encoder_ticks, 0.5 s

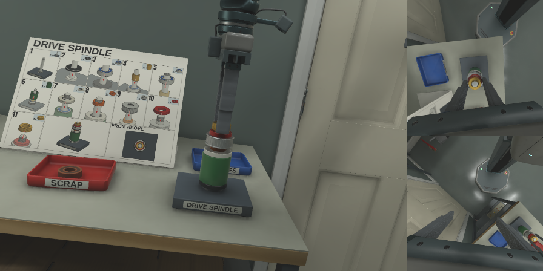R joints -9 145 31 133 -39 64 -129, 372 -239 1244, 0 0 -100, 0 100 0, 128. L joints 90 39 -86 117 -88 94 -46, 531 165 1041, 0 0 -100, -84 55 0, 44. Torso joints 759. Base. Camera 79 562 1173, 76 -60 -26, -59 -80 13
1946,3699,2404,3559,1607,2779,581,128,3073,2495,1073,3376,1045,3115,1527,44,759,0,0,2048

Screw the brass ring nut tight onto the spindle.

1944,3699,2402,3562,1604,2774,583,128,3072,2493,1071,3375,1044,3114,2405,44,762,0,0,2048
